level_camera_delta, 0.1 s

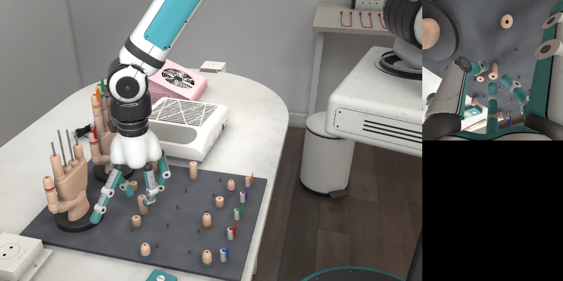R -149 540 722, 1 100 0, 95 -1 -31, 33, tips 0 -24 147, 110 -36 132, 15 20 147, -15 20 146, -113 -36 129. Camera 598, 0 50 87, 100 1 0

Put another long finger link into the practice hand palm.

R500512500500500500490t500505500i504499496m496496500r503496500l500500500
